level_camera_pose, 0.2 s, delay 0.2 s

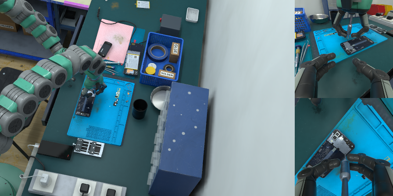R -72 1491 943, 0 100 0, 80 0 59, 13, tips 0 -16 129, 12 15 130, -12 15 130. L -158 1479 1041, 66 52 -55, -64 0 -77, 40, tips 0 29 145, 12 -28 146, -12 -28 147. Camera 1531, 11 84 53, 99 -13 0
R482873486500600500580500559013t500500500i500500500m500500500 L461870510566552445436500423040t500500500i500500500m500500500

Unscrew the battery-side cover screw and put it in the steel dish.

R482873487500600499600500504013
